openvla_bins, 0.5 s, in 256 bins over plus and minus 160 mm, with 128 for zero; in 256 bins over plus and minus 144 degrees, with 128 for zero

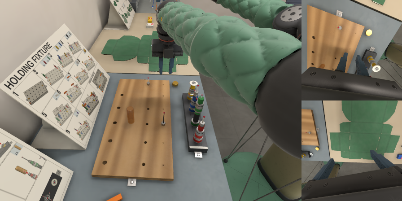R 52 -482 893, 0 74 67, -22 -66 72, 110. L 59 -119 720, -1 74 67, 100 -2 3, 26. Base. Camera 516, 1 -74 -67

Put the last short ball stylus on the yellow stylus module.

128 128 128 128 128 128 255 98 122 164 129 92 95 61 128 128 128
